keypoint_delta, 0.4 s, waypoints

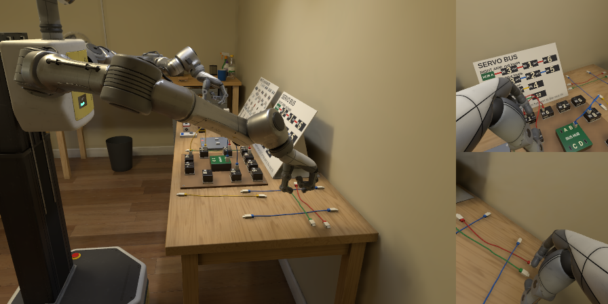R 203 424 822, -2 100 4, 99 1 12, 13, tips 16 30 122, 18 72 124, 7 47 80, -11 44 71. L -54 281 1330, 4 91 -41, -99 -1 -13, 16, tips 16 -28 122, 18 -73 124, 7 -47 80, -11 -44 71. Base. Camera 1285, 0 35 94, 100 -1 0

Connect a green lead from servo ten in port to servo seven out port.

R540552466507501492498501491t500501500i500500500m500500499r500500500 L504493493496500500505499501t500500500i500501500m500500500r500500500 B500500500
